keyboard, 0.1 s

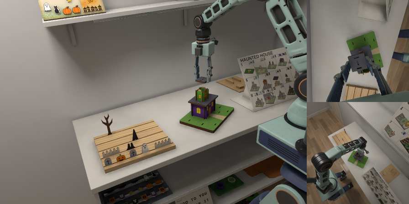R 216 441 1144, -1 100 1, 74 1 -67, 54. Base. Camera 650, -4 44 90, 100 10 0

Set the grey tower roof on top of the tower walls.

> a4 f1 s14 q1 x11
